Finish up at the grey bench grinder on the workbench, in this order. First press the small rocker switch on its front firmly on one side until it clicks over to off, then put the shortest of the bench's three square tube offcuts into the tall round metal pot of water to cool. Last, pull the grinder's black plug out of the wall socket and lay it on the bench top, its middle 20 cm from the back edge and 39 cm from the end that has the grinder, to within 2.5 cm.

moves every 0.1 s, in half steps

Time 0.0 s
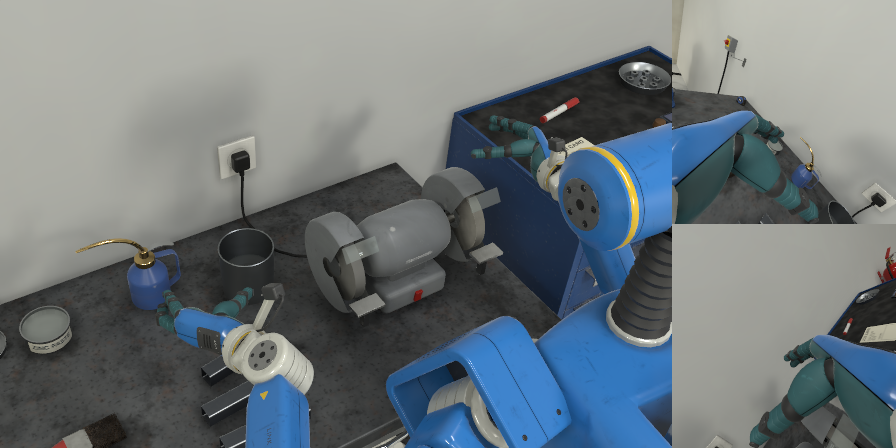C542 R575719554410515540541505591096t515488623i521606624m504606625e650780491 L460723457495536593600494507096t515512623i521394624m504394625e501712333

R504498499 L504496499
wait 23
Rt505503501i500503499m500501500
Rt534524501i501513494m500508499
Rt557554489i503522488m500522495
Rt553580469i505532477m500535486
Rt516588454i504524481m500532484
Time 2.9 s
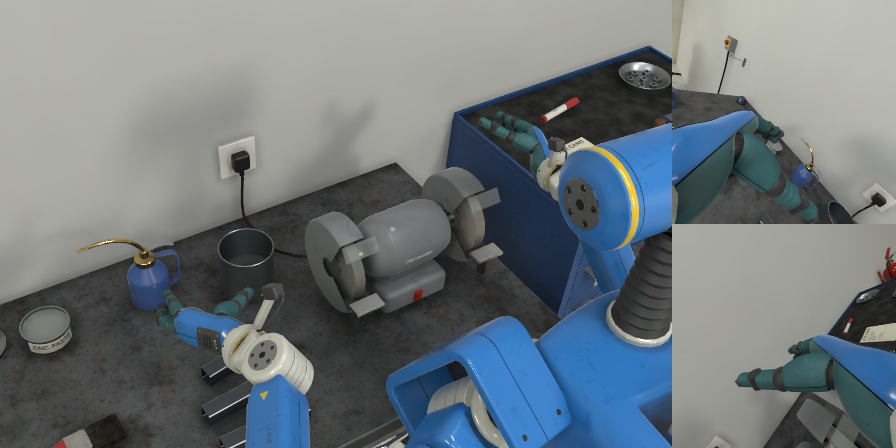C542 R575719554410515540541505591077t572536614i524627613m504628620e650780491 L460723457495536593600494507096t515512623i521394624m504394625e501712333

Rt485567461i503514487m500520486
Rm500510491
Rt486513493i501500499m501503496
Rt494499505i501493507m500482512
Rt493489513i502481515m501425517
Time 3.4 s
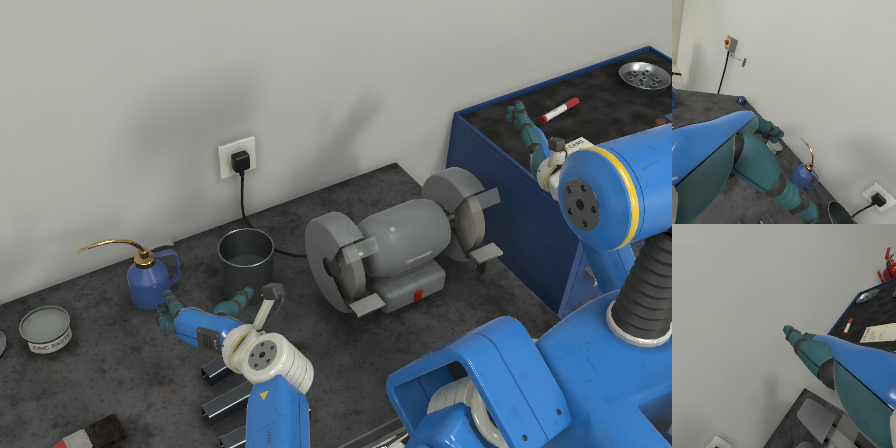C542 R575719554410515540541505591026t558601577i527639602m504645609e650780491 L460723457495536593600494507096t515512623i521394624m504394625e501712333

Rt485483516i502476517m501395480
Rt478481513i502483511m501417445
Rt482487506i501490505m501464443
Rt489494502i500492504
Rt496497501m500501491
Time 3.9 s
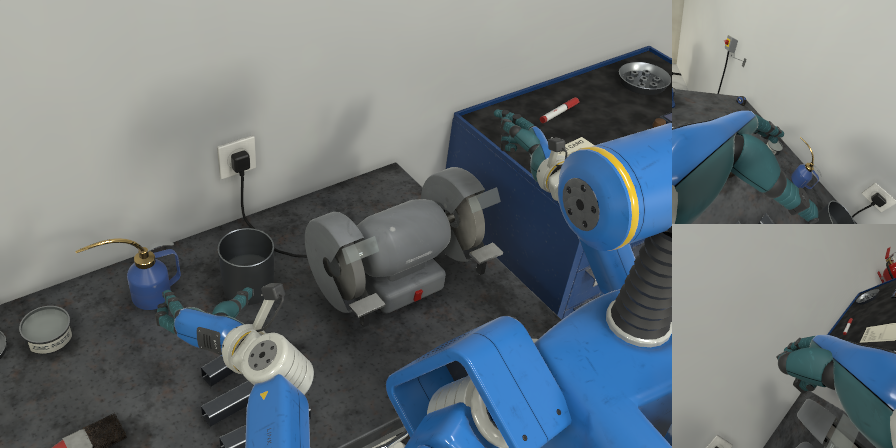C542 R575719554410515540541505591000t533580595i529614620m506540566e650780491 L460723457495536593600494507096t515512623i521394624m504394625e501712333

Rt500498501
Rt501498500
R500498497
R491498495502502499500t500499499
R476502488502504496500
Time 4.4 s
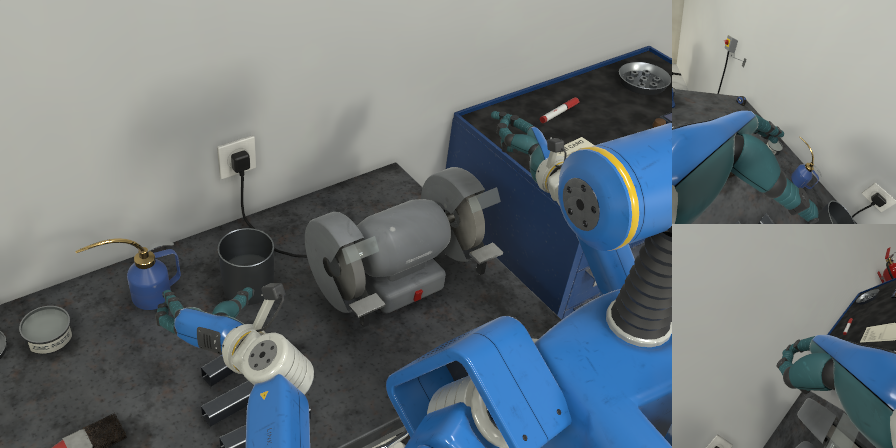C542 R575719554410515541542504591000t533578595i529610622m505541564e649780491 L460723457495536593600495507096t515512623i521394624m504394625e501712333

R452508477504508489500 L502498499
R431518463505512484500e451494505
R420530446507514477500e462486519
R419544434508514474500e465488514
R432556426509510473500e478490514
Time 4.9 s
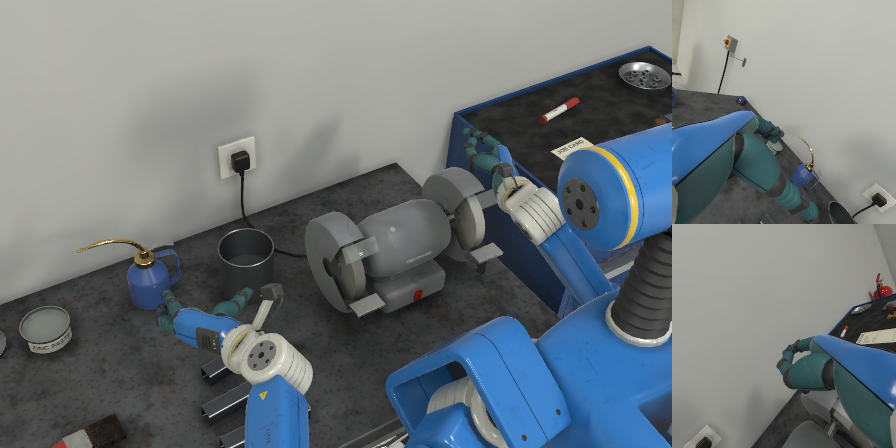C542 R558726545417526550550493586000t533578594i529610622m505541564e640779493 L459723457495536593600494508096t515512623i521394624m504394625e501712333

R446568420508508471500e486492508
R464580421508504468500e498502497
R477586424507500469500e504512479
R489592427504498469500e515526458
R499594433504494472500e526526455
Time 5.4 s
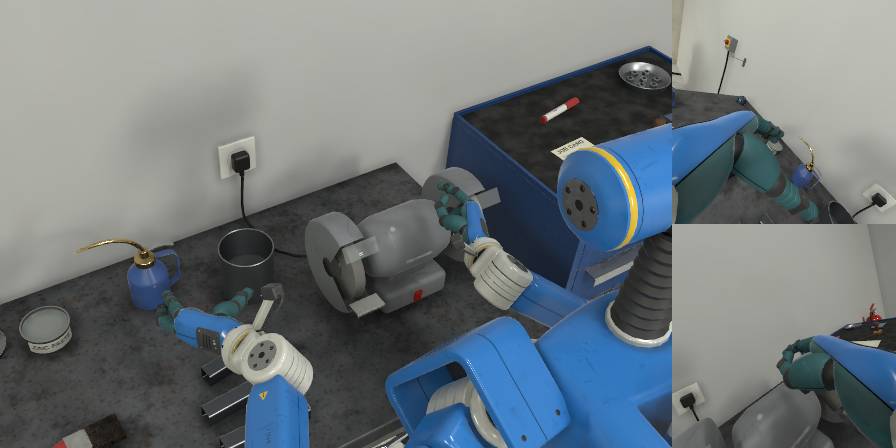C542 R549746526428542555549474583000t533578594i529610622m505541564e640780489 L460723457495536593600494508096t515512623i521394624m504394625e501712333

R507598437504492472500e538524461
R511602443504490472500e546518472
R515604451502488473500e550512476
R517608457500488474500e552506480
R518610461499486476500e552502485
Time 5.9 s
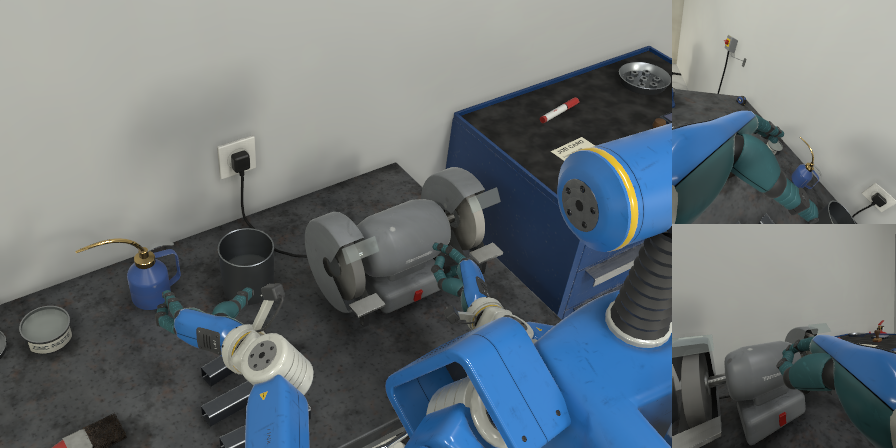C542 R552773513435556551535462586000t533578594i529610622m505541564e651785482 L460723457495536593600494507096t515512623i521394624m504394625e501712333

R518608468499484476500e550500489
R516600475497484477500e544498494
R515586483498486481500e534496499
R511560489497490487500e521496501
R508540494498494491500
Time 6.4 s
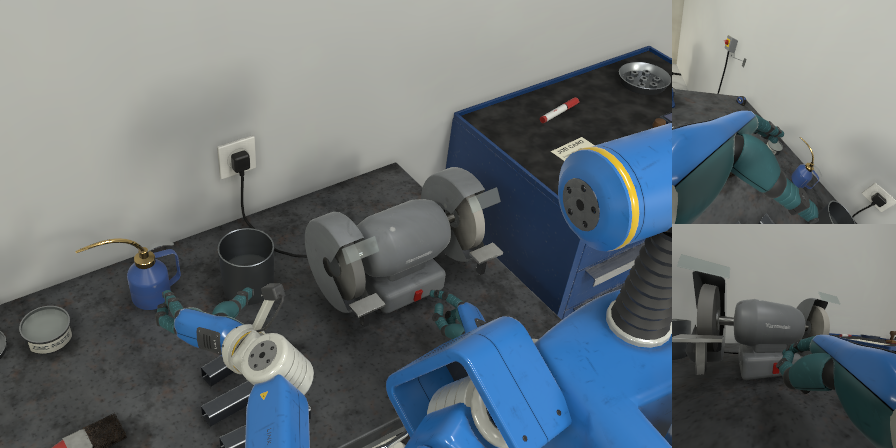C542 R555796507440567544518458589000t533578594i529610622m505541564e661784481 L460723457495536593600494507096t515512623i521394624m504394625e501712333

R505516496
hold
hold
hold
hold
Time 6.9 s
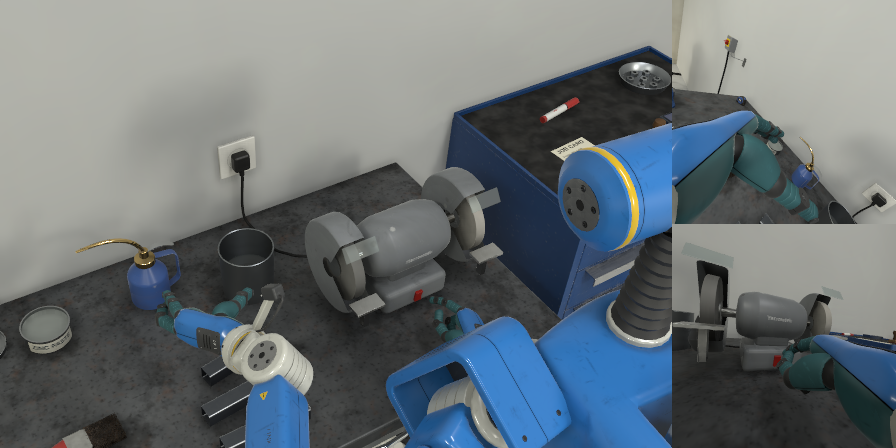C542 R556798506441569543516458589000t533578594i529610622m505541564e662784481 L460723457495536593600494507096t515512623i521394624m504394625e501712333

hold
hold
R503494500
hold
hold
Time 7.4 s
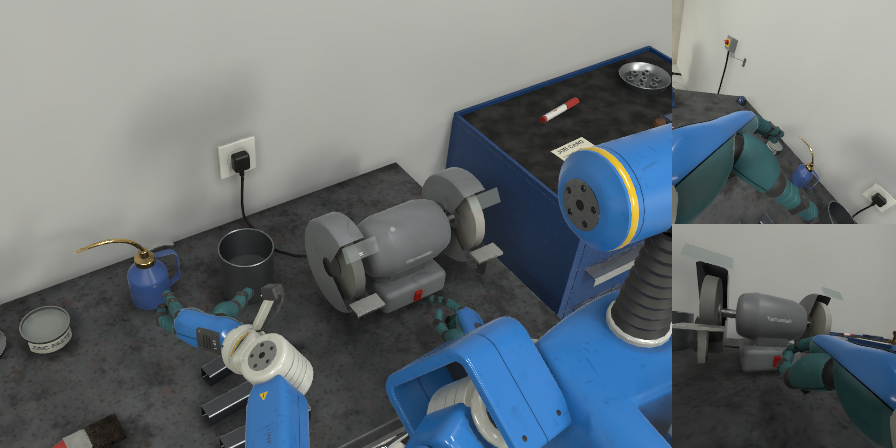C542 R556798506441569543516458589000t533578594i529610622m505541564e662784481 L460723457495536593600494508096t515512623i521394624m504394625e501712333

hold
hold
hold
hold
hold
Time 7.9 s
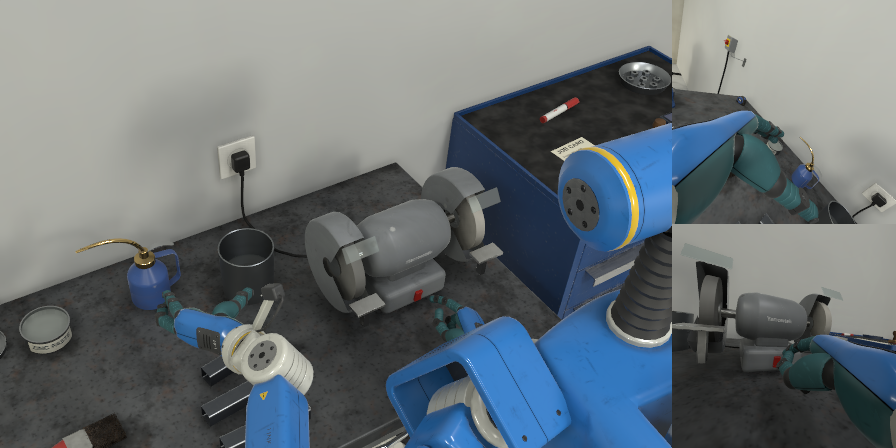C542 R556798506441569543516458589000t533578594i529610622m505541564e662784481 L460723457495536593600494507096t515512623i521394624m504394625e501712333

hold
hold
hold
hold
hold
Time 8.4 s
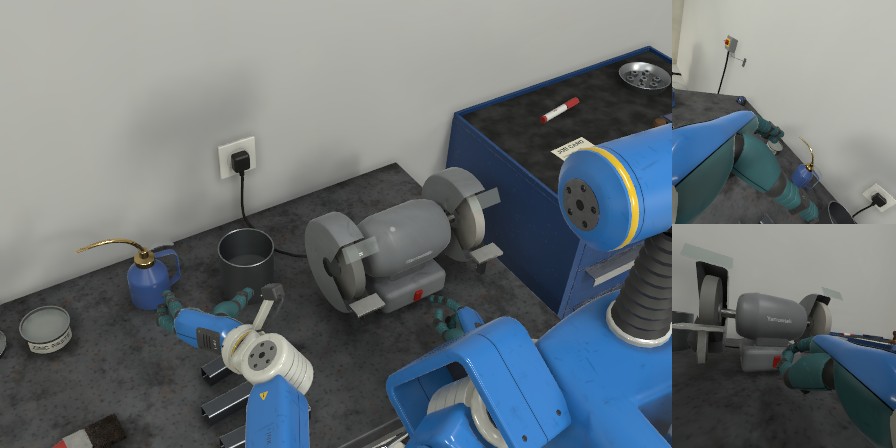C542 R556798506441569543516458589000t533578594i529610622m505541564e662784481 L460723457495536593600494507096t515512623i521394624m504394625e501712333

hold
hold
hold
hold
hold
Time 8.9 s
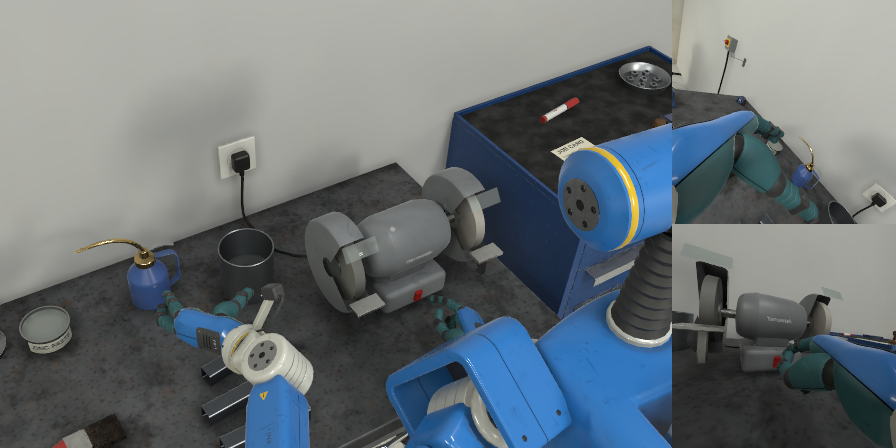C542 R556798506441569543516458589000t533578594i529610622m505541564e662784481 L460723457495536593600494507096t515512623i521394624m504394625e501712333

hold
hold
hold
hold
hold
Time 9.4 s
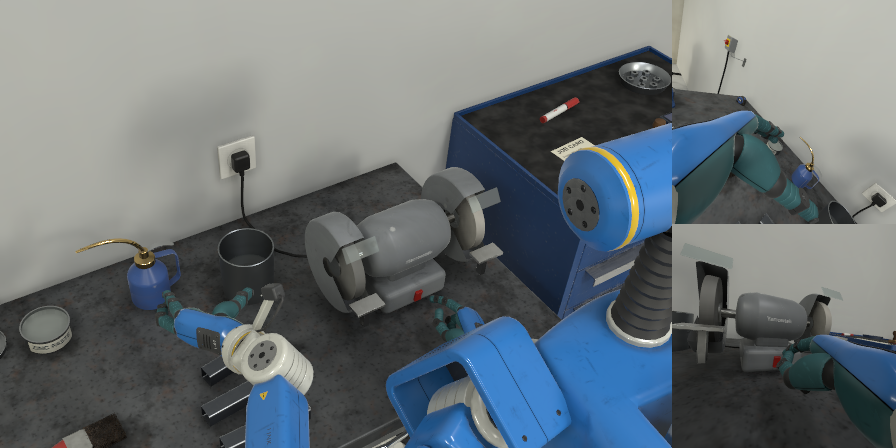C542 R556798506441569543516458589000t533578594i529610622m505541564e662784481 L460723457495536593600494507096t515512623i521394624m504394625e501712333

hold
R502504503
R499512508
R496522521
R492528529
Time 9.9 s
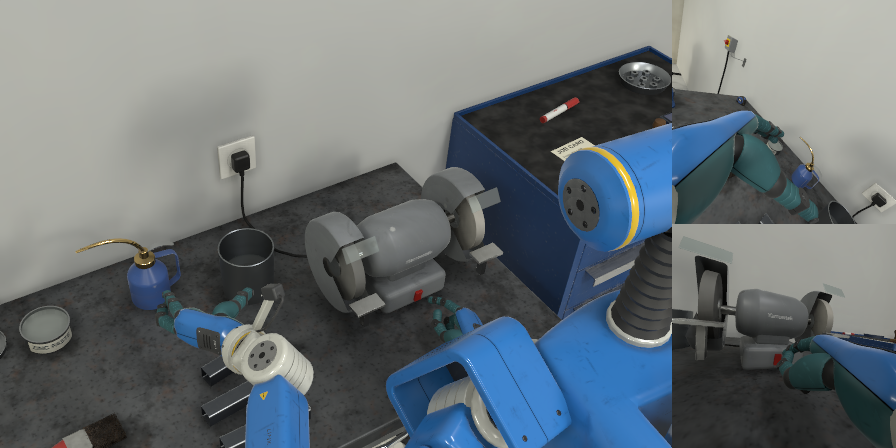C542 R555800508441569543516458589000t533578594i529610622m505541564e662784481 L460723457495536593600494507096t515512623i521394624m504394625e501712333

R489522531
R488512530
R488502524e488494517
R490500520
R494498515
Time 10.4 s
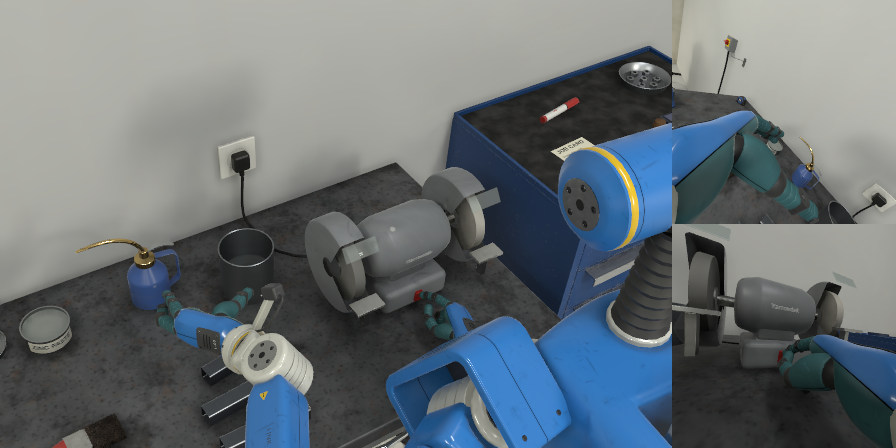C542 R552804515441569543516458589000t533578594i529610622m505541564e659783484 L460723457495536593600494508096t515512623i521394624m504394625e501712333

R496498511
hold
hold
R502500499i501502499
R509498488
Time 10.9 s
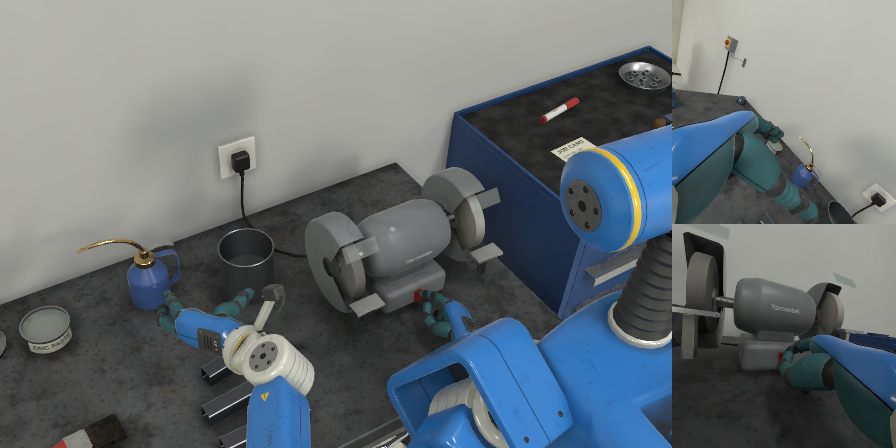C542 R552804516441568543517458589000t533578594i528608622m505541564e659783484 L460723457495536593600495507096t515512623i521394624m504394625e501712333

R521488466i501503498
R534474449i500501500e528504484
R537446443e523502487
R533418451i500499501e512500493
R521400466e497500500
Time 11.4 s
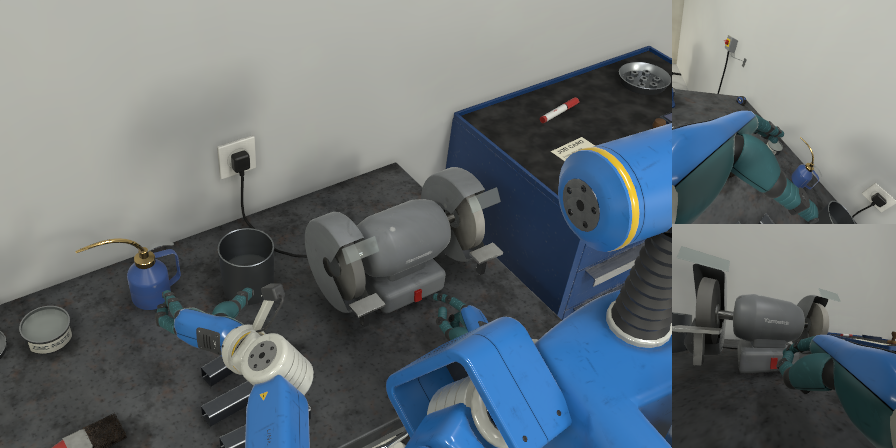C542 R558795505441569543516458589000t533578594i529611621m505541564e663783481 L460723457495536593600495507096t515512623i521394624m504394625e501712333

R514392479e482502506
R507388489e467502513
R505388494500500500500e456504509
R502388496e445514482
R503388498e436522453
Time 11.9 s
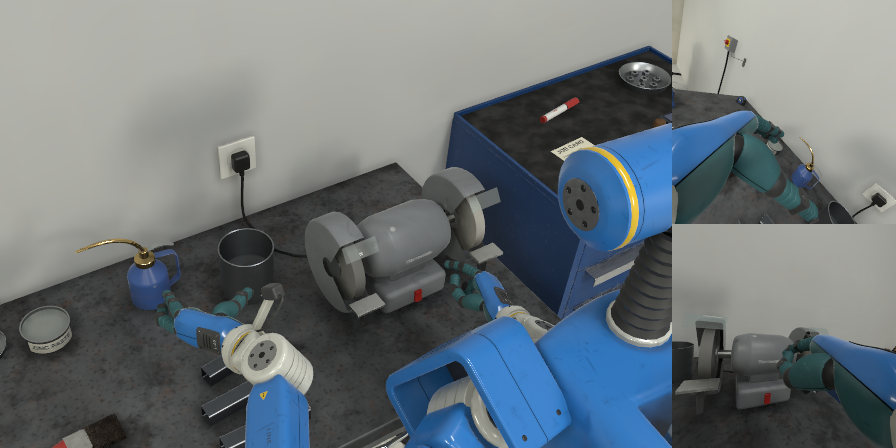C542 R560768502441569542516459590000t533578594i529610622m505541564e655784481 L460723457495536593600494508096t515512623i521394624m504394625e501712333

R504400499e432516461 L503496498
R504416499e434504490
R503440500e448496508
R501462502
R503480500
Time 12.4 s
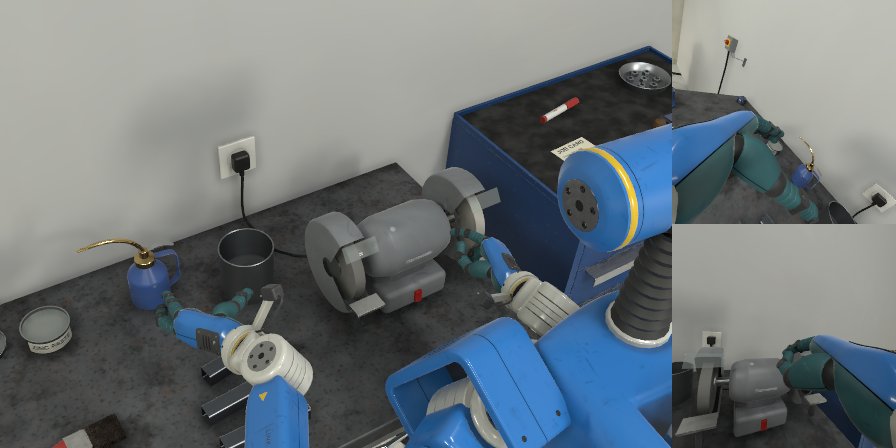C542 R560750502441569542516459590000t533578594i529610622m505541564e642786478 L460723457495536593600494508096t515512623i521394624m504394625e501712333

hold
hold
hold
hold
hold
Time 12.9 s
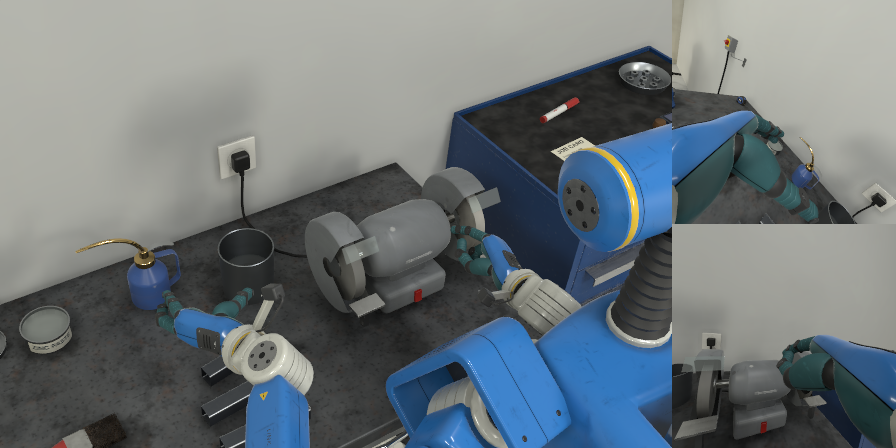C542 R560749502441569542516459590000t533578594i529610622m505541564e641786478 L460723457495536593600494507096t515512623i521394624m504394625e501712333

hold
hold
hold
hold
hold
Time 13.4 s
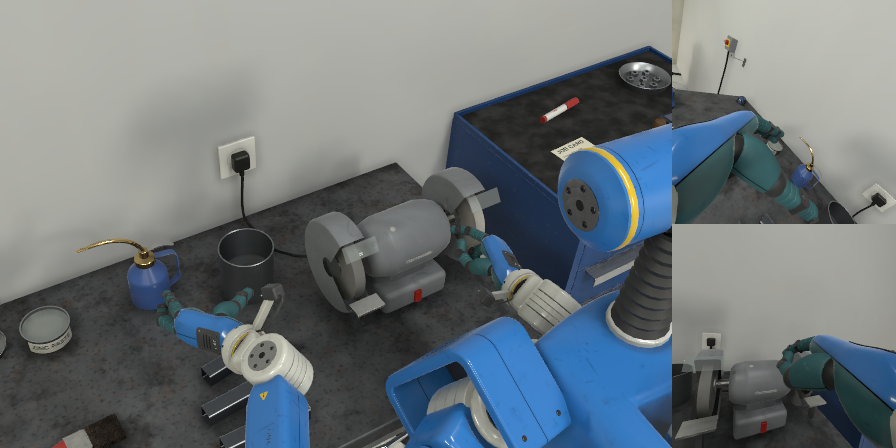C542 R560749502441569542516459590000t533578594i529610622m505541564e641786478 L460723457495536593600494507096t515512623i521394624m504394625e501712333

B506505500
B517513500
B529522500
B532525501
B529522501
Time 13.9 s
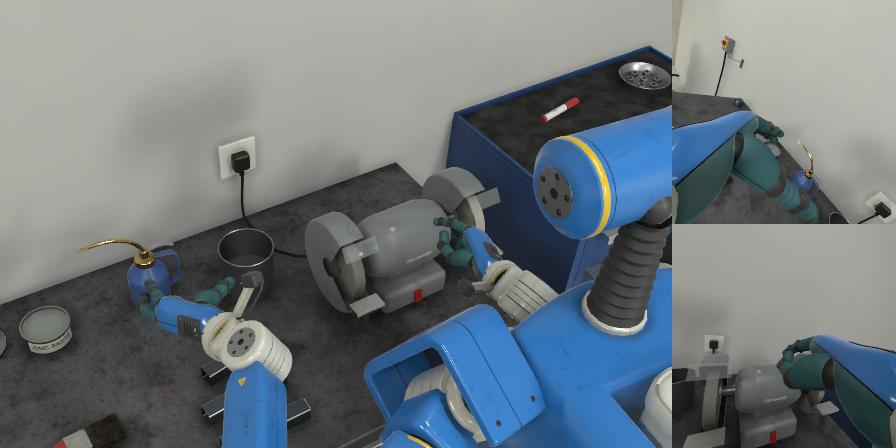C542 R550749508441568542516459590000t533578594i529610622m505541564e629786483 L450723463495536593600495508096t515512623i521394624m504394625e490712339

B518513500
hold
hold
R528492496
hold
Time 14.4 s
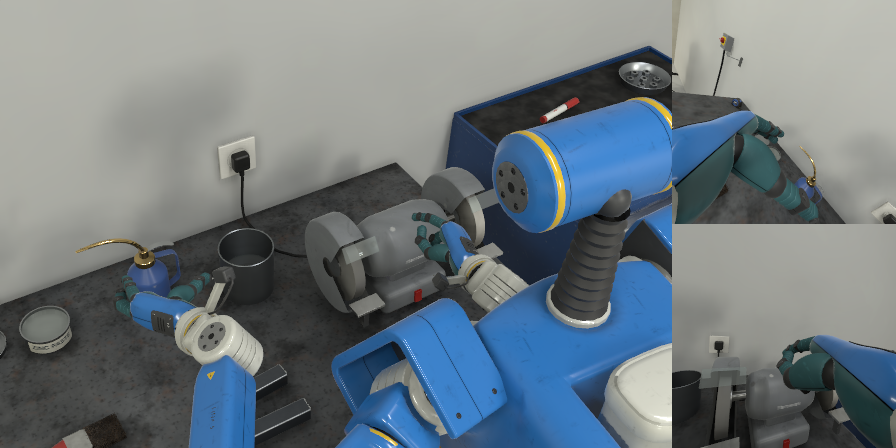C542 R544749510441568542516458590000t533578594i529610622m505541564e625786486 L444723464495536593600495508096t515512623i521394624m504394625e485712341

hold
hold
hold
hold
hold
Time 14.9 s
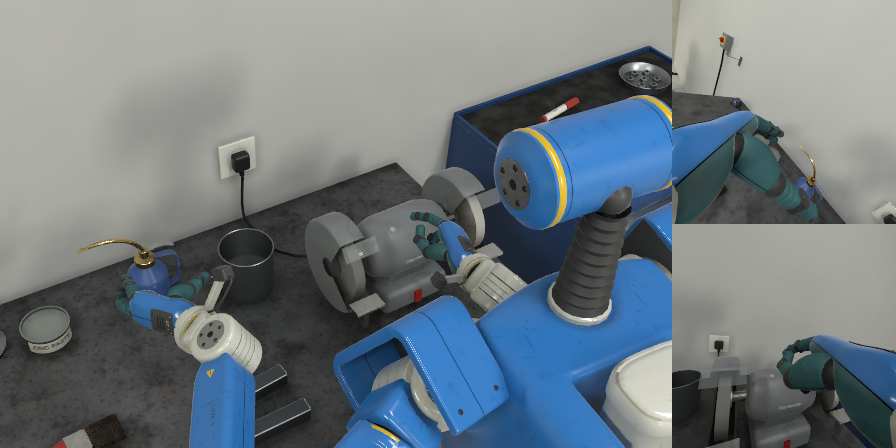C542 R543749510441569542516458590000t533578594i529610622m505541564e624786486 L443724465495536593600494508096t515512623i521394624m504394625e485712341

hold
hold
hold
hold
hold
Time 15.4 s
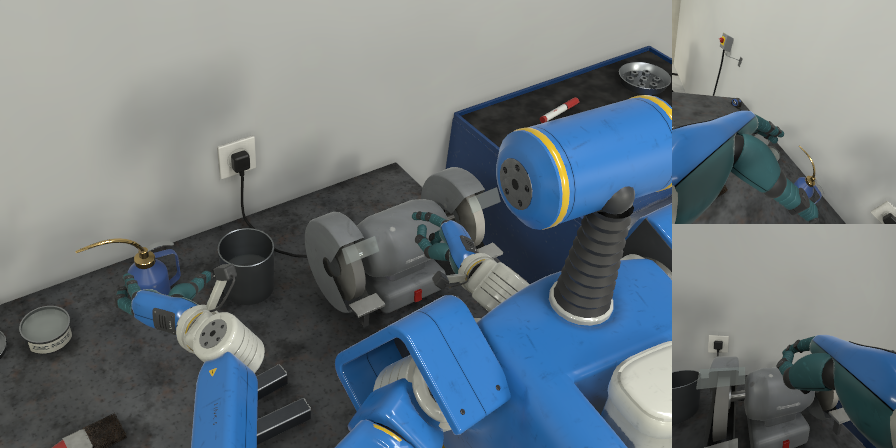C542 R543749511441569542516459590000t533578594i529610622m505541564e625786486 L444723465495536593600495508096t515512623i521394624m504394625e485712341

hold
hold
hold
hold
hold
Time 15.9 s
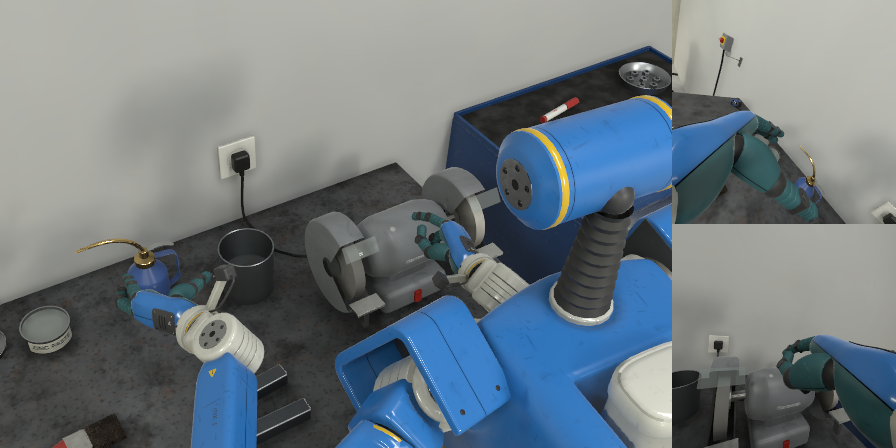C542 R543749511441569542516459590000t533578594i529610622m505541564e625786486 L443723465495536593600494508096t515512623i521394624m504394625e485712341

hold
hold
hold
hold
hold
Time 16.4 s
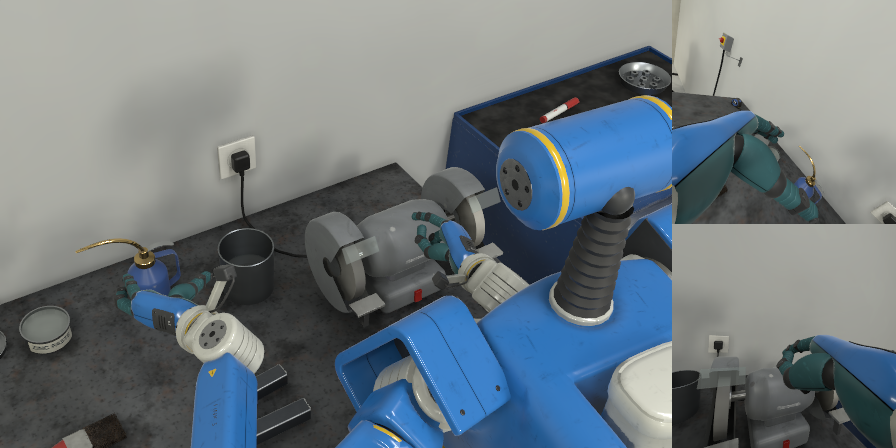C542 R543749511441569542516459590000t533578594i529610622m505541564e624786486 L443723465495536593600494508096t515512623i521394624m504394625e485712341

hold
hold
hold
hold
hold
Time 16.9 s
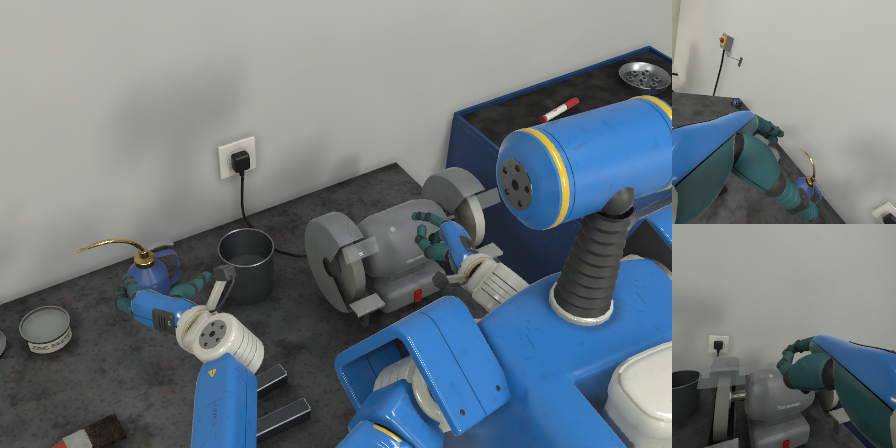C542 R543749511441569542516459590000t533578594i529610622m505541564e624786486 L443723465495536593600494508096t515512623i521394624m504394625e485712341

hold
hold
hold
L503504500498504501500t500492501i500507501m500508500
L501514502498508501500t500489501i500512501m500512500e505516496
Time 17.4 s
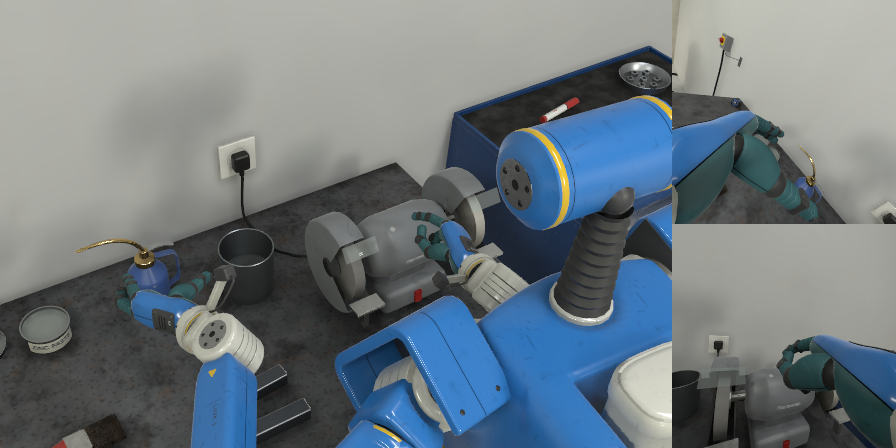C542 R543749511441569542516459590000t533578594i529610622m505541564e624786486 L444724465496536593600495507096t515510624i521396625m504395625e485712341

L501530504495516504500t500487501i500514501m500512500e506524495
L501544507494524505500t500488500i500511500m500512500e506526498
L501562512491532507500t500489500i500510500m500512500e501520502
L501574514491536507500i500504500m500503500e493510508
L502582519489536506500i500503500m500503500e481496515
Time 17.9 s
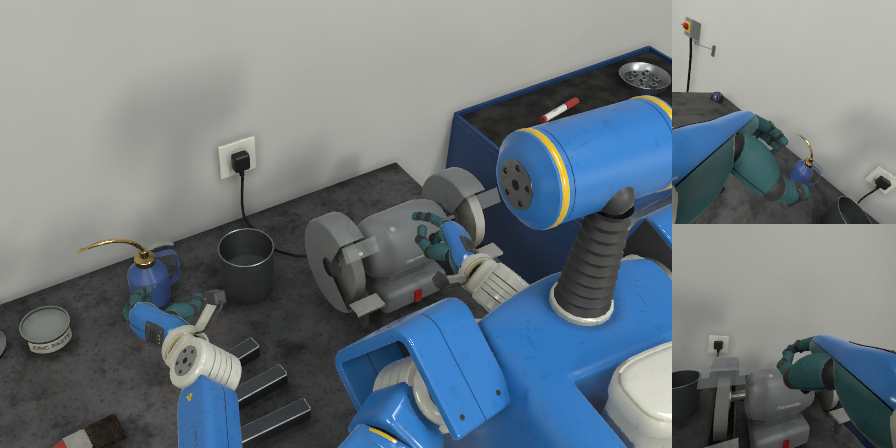C542 R543749511441569542516459590000t533578594i529610622m505541564e625786486 L444737468513542590599499486063t515492624i521415626m504414625e485717342

L502586519488538507500t500492500i500505500m500503500e468474525
L503586520489538509500t501482498i500512499m500507499e454446538
L505588519489538509500t500496500i500502500m500502500e445436550
L507590522488538507500t500506500i500497500
L507588525489538506500
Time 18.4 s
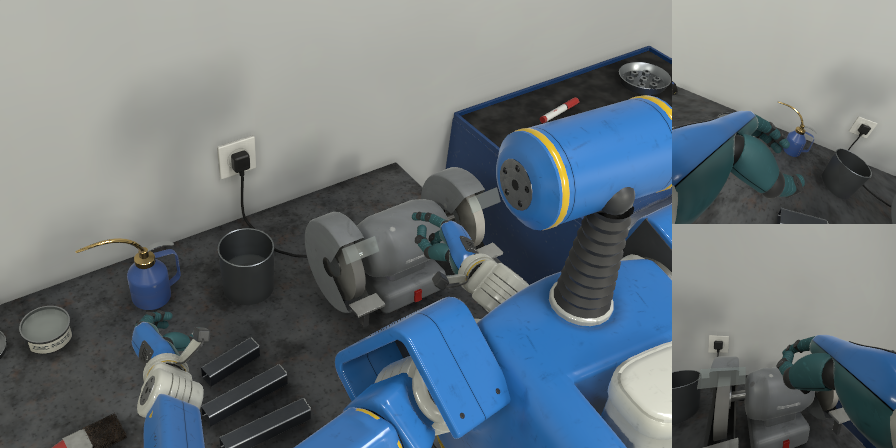C542 R543749510441569542516458590000t533578594i529610622m505541564e625786486 L445760472538552577589502455050t516484624i521419625m504417625e474707352

L507580525489534506500e441466584
L506574521489532506500e450484576
L506564518492530506500
R503496498 L507558515492528506500e465510560
L507548512491524505500e474518545
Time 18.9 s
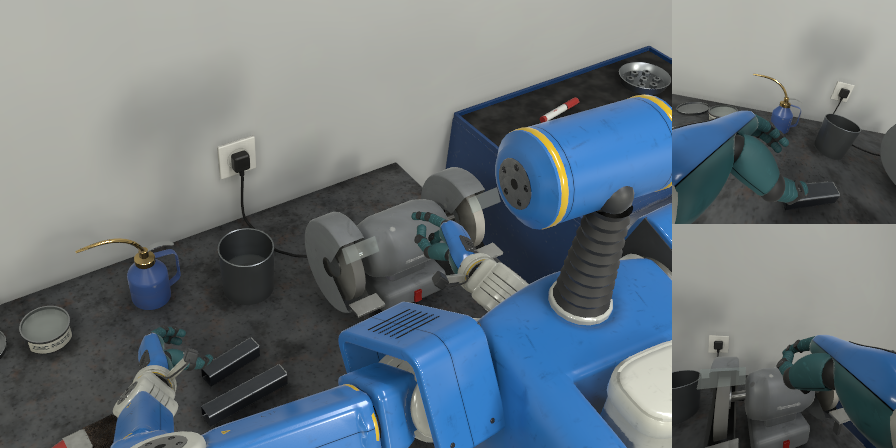C542 R543749511441569542516459590000t533578594i529610622m505541564e625786486 L447778477554559560573502432058t515490624i521417625m504417625e462703370

L507534509492516503500e483516531
L506520505496510501500e491510517
L506508501498504501500
hold
hold
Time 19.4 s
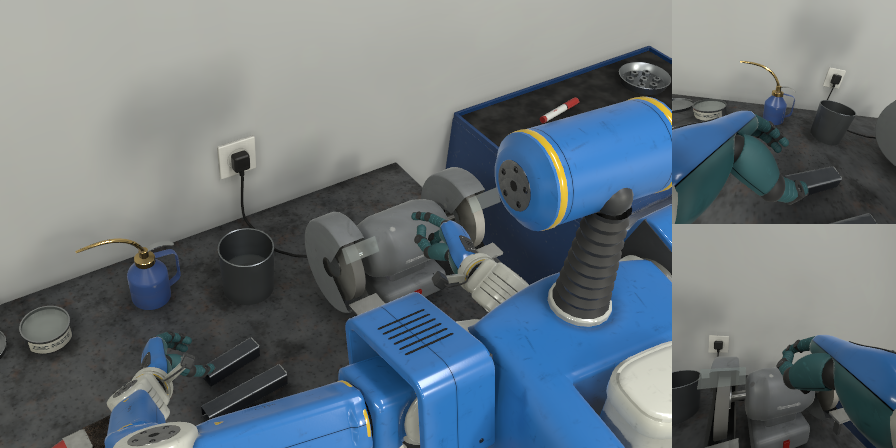C542 R543749511441569542516459590000t533578594i529610622m505541564e624786486 L447784479558561553567500426058t515490624i521417625m504417625e459706374

hold
hold
L503494498
L503492498
hold
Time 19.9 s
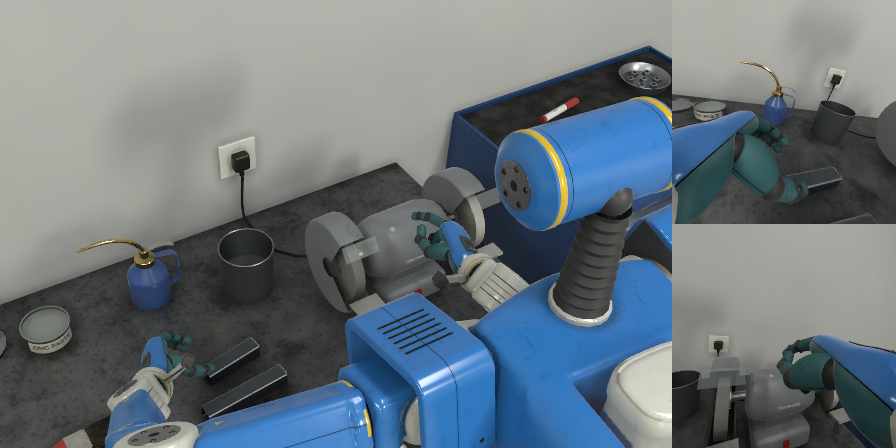C542 R543749511441569542516459590000t533578594i529610622m505541564e624786486 L447783479558561553567500426058t515490624i521417625m504417625e460705374

hold
hold
L506506501
L508516504
L515534509
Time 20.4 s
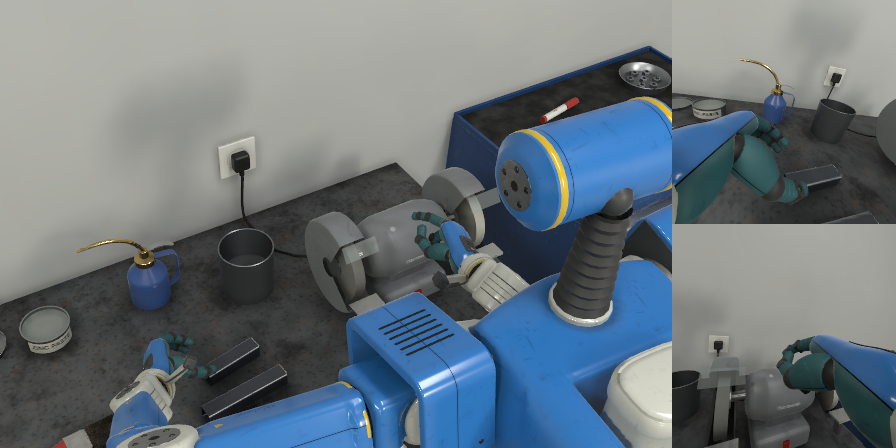C542 R543749511441569542516459590000t533578594i529610622m505541564e624786486 L448786479558561553567500426058t515490624i521417625m504417625e459707374

L519548515
L522558518
L521556517
L520544512
L513528507
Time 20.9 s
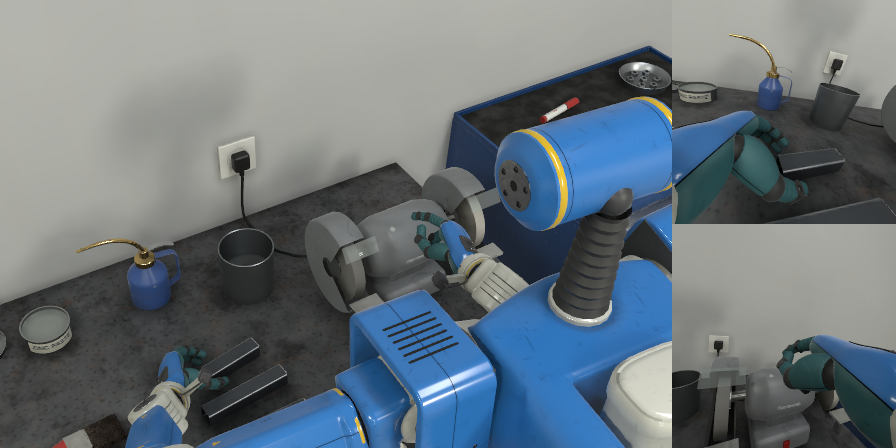C542 R543749511441569542516459590000t533578594i529610622m505541564e624786486 L452799483558561553567500426058t515490624i521417625m504417625e459721376

L508510504
hold
hold
Lt500494500i500505500m500505500
hold
Li500505500m500505500
